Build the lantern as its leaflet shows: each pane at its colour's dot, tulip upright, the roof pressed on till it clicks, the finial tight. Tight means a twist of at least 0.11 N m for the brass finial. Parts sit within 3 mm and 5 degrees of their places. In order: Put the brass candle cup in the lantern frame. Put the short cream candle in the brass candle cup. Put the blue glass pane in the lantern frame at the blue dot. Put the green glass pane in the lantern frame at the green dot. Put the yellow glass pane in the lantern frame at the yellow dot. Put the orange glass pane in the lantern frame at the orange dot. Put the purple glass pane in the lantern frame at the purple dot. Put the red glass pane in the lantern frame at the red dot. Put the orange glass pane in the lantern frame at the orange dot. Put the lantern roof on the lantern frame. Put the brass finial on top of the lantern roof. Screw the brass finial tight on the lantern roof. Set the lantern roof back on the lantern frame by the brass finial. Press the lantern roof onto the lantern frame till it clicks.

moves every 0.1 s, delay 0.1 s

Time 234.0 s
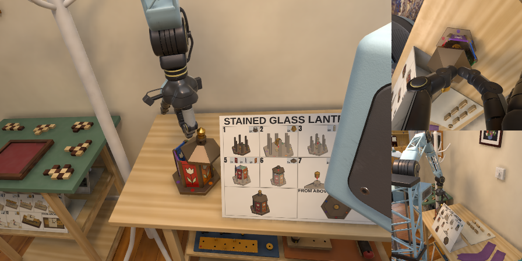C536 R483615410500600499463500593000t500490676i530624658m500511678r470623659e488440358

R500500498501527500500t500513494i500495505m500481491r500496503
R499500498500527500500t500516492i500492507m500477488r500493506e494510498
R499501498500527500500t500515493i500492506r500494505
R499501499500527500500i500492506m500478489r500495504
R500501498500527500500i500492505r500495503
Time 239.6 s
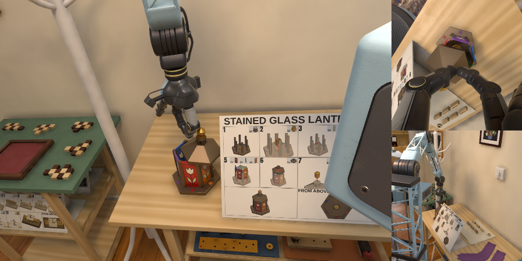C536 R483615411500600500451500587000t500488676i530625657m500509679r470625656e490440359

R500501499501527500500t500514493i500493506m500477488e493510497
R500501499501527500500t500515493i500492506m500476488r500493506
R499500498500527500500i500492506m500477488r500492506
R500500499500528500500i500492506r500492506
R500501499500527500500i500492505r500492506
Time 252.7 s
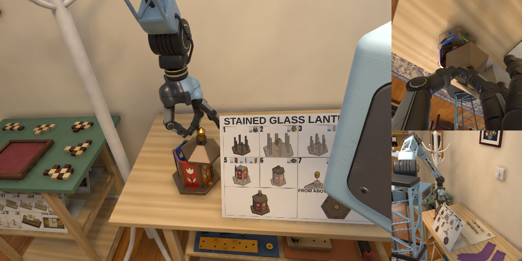C536 R483615410500600500592500540000t500490675i530595676m500507678r470598675e473450341

Rr500499500
Rt500513494i500502499m500479489r500500499
Rt500503497i500511495m500491494r500509495
Rt500489500i500517491m500510499r500517490
Rt500482500i500522486m500520500r500522486
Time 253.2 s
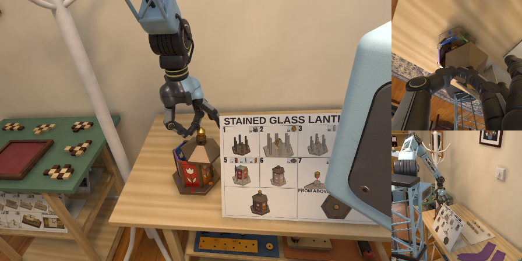C536 R484615410500600500591500540000t500489675i530600674m500507677r470601673e473450341

Rt500482501i500519486m500520501r500519487
Ri500514489r500512490
Rm500506501r500506495
Ri500504497
hold
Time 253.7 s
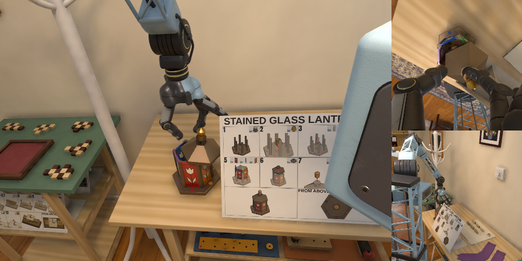C536 R484615410500600500591500540035t500470676i530624657m500528678r470625657e473450341

hold
R499500498501497500500
R499500498501487500500
R499500498500475500500
R500501499500464500500e513499522
R500500500500456500500
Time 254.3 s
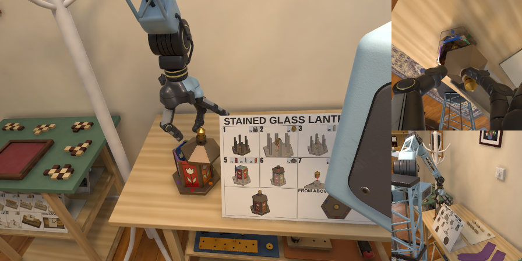C536 R483615410500600500579500561035t500470676i530625657m500528678r470625657e474449343

R499500499500452500500
R499500499500451500500
R499501498500450500500e521496528
R499500499500448500500t500501500m500499500
R499500498500448500500m500498500
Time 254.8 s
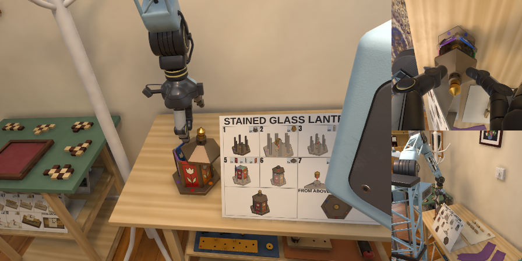C536 R483616411500600500505500600035t500470676i530625657m500528678r470625657e482444351

R499500498500449500500t500505499i500497503m500491498r500497502
R499501499500456500500t500502500i500501500m500498500r500500499e520500525
R499501499500465500500t500504500m500496500r500501499
R499501498500478500500t500504501i500501499m500497501
R499500498t500504500m500496500
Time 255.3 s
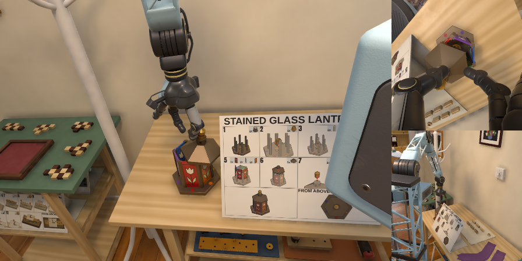C536 R483616411500600500433500575027t500473676i530624657m500523678r470625657e490440359

Rt500505500m500495500
Rt500505500m500495500
Rt500505500m500495500
Rt500505500m500495500
Rt500505500m500495500
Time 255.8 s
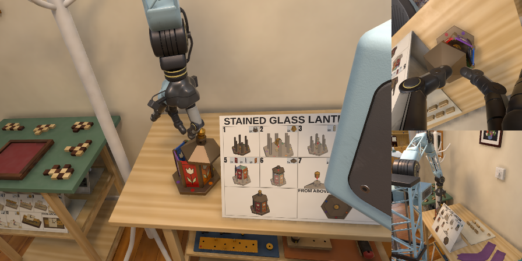C536 R483616411500600500431500572013t500480676i530623658m500516678r470625657e491440360

R500501499500503500500t500505500m500495500
R500501499500512500500t500505500m500495500
R500501498500520500500t500505500m500495500
R500500498500525500500t500505500m500496500
R500500498500527500500t500505500m500497500
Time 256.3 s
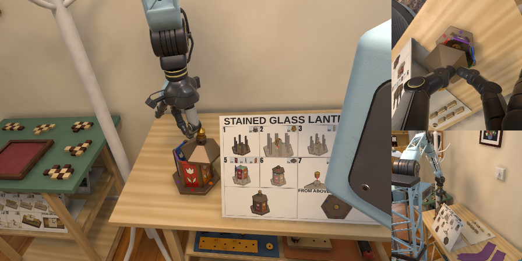C536 R483616411500600500446500584000t500487676i530623658m500509678r470625657e489440359

R500500499500528500500t500505498i500500499m500492497r500498502e493511497
R500501498500527500500t500510495i500497502m500483492r500493506
R499500498500527500500t500515492i500494505m500475487r500493506
R500500499501527500500t500515493i500493505r500492506
R500500498500527500500i500494504r500492506
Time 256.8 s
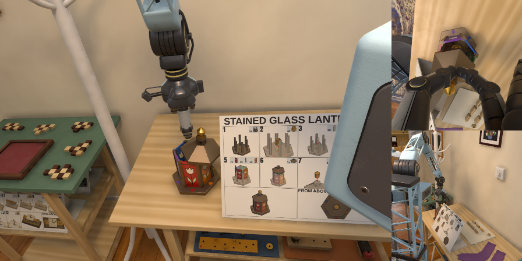C536 R483615411500600500492500600000t500490675i530615665m500507678r470619662e484443354

R501501498500527499500i500496503r500492506
R500501498500527500500r500492505
R499501498501527500500i500502499r500492505
R500500499501528500500r500492505e494513498
R500500498500527500500i500499500r500492505
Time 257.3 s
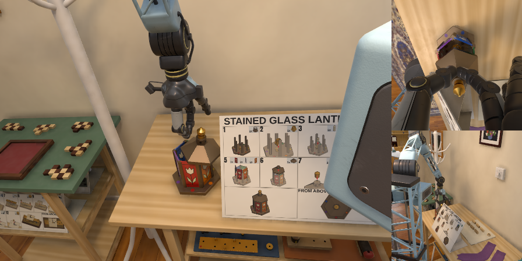C536 R483616411500600500540500592000t500490675i530609670m500507678r470607670e480445349

R499500497500527500500r500492505
R500500498500527500500i500499501r500494503
R501501498500527500500i500495503
R501501499500527500500
R499501498500526500500i500498501r500498500e496513500
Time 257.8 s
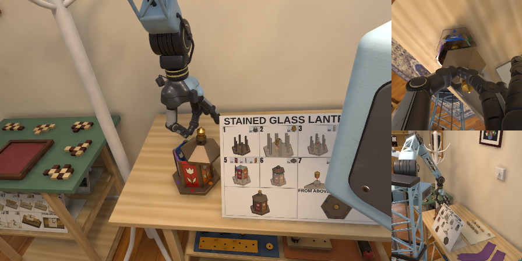C536 R484616410500600500578500562000t500490675i530605672m500507678r470597675e475448344

R499500498501522500500i500498501r500498501
R500500498501513500500r500498501
Ri500498501
Ri500498501
hold
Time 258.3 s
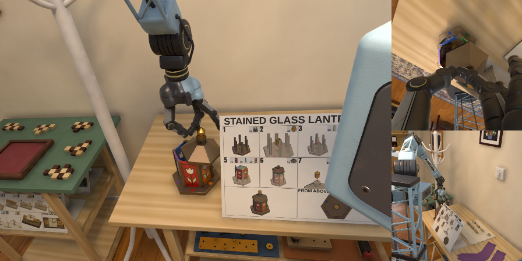C536 R484615410500600500592500540000t500490675i530602674m500507678r470595676e473450341

Ri500498501
Rt500510495i500502498m500483491r500504498
Rt500496499i500513492m500500497r500516491
Rt500483501i500520486m500517500r500522487
Rt500482501i500520486m500521501
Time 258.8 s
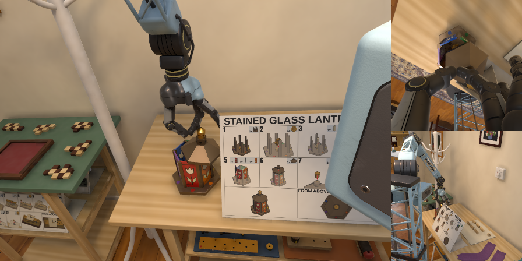C536 R484616410500600500592500540000t500488675i530608670m500508677r470604672e473450341

Rt500484501i500513490r500515488
Rr500510492
Ri500502498
hold
Ri500501499
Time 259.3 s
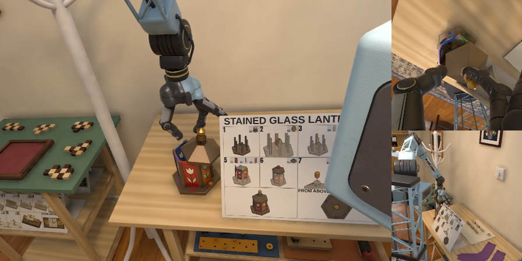C536 R484615410500600500592500540035t500470676i530623658m500528679r470625657e473450341

Ri500503497
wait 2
R499500499500492500500
R499500499500481500500
R499500499500469500500
R500501499500459500500e514498522
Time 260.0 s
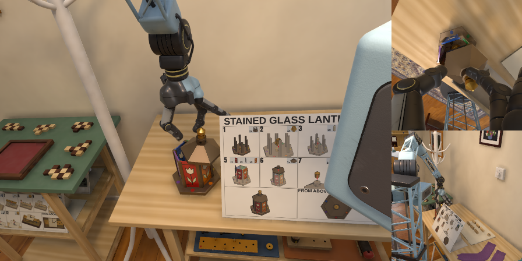C536 R483615410500600500583500555035t500470676i530622659m500528679r470625657e474449342

R499500499500454500500
R499500498500451500500
R499500499500450500500
R500500499500449500500
R499500499500449500500t500503500i500502498m500498500
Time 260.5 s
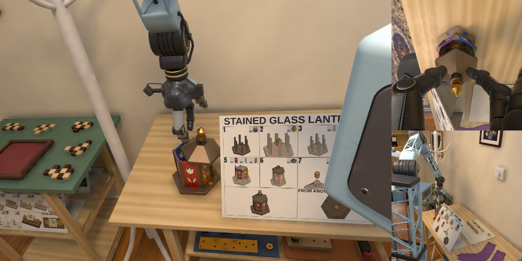C536 R483616411500600500514500599035t500470676i530622659m500528679r470625657e480445350

R499500498500448500500t500504499m500494498e521497527
R499500498500451500500t500501500m500499500
R499500499500460500500t500503500i500503497m500497500
R500501499500472500500t500504500m500496500
R500500499500485500500t500505500m500495500
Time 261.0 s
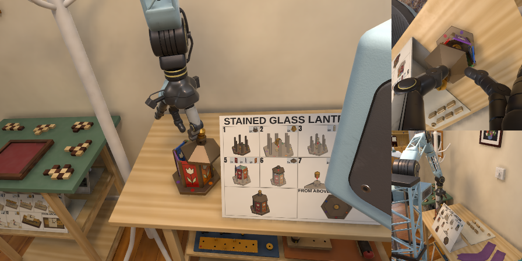C536 R483615411500600500437500577029t500473676i530621660m500525678r470625657e488440358

R499500497t500505500m500495500
Rt500505500m500495500
Rt500505500m500495500
Rt500505500m500495500
Rt500504500m500495500
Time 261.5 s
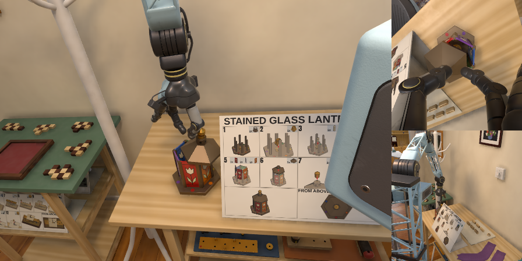C536 R483615411500600500431500572014t500480676i530621660m500517678r470625657e490440360

R500501499500501500500t500504500m500495500
R500501499500508500500t500504500m500495500
R500501499500517500500t500504500m500495500
R499501498500524500500t500504500m500495500
R499501498501527500500t500504500m500496500
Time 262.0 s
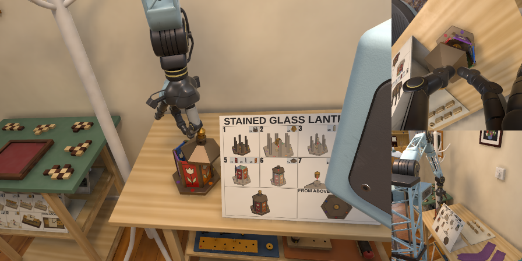C536 R483616411500600499443500582001t500485676i530621660m500510678r470625657e489440359

R499501498501528500500t500504500
R500500498500528500500t500501500m500498499e494511498
R500500499500527500500t500506497i500502498m500489495r500498501
R500500499500527500500t500512495i500498501m500480491r500494505
R499500498500527500500t500515493i500494504m500476488r500493506
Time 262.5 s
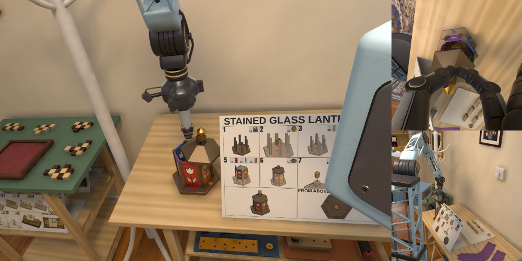C536 R483616411500600500488500599000t500488676i530620661m500507678r470623659e484443354

R500500498500527500500i500493505m500477488r500492506
R500501498501527500500i500496503r500492506
R500501498501527500500i500499501r500492506e494513498
R500500498500527500500i500501499r500492505
R500500498500527500500i500501499r500492505
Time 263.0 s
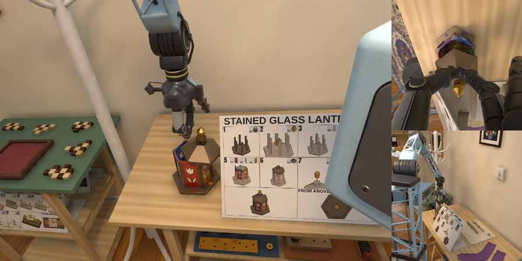C536 R483616411500600500536500593000t500489675i530608670m500506678r470612667e479445349

R500500498500528500500r500492505
R501501498500527500500i500502499r500492505
R500501498500527500500
R500501499501527499500r500497502e495514499
R499500499501526500500r500499500
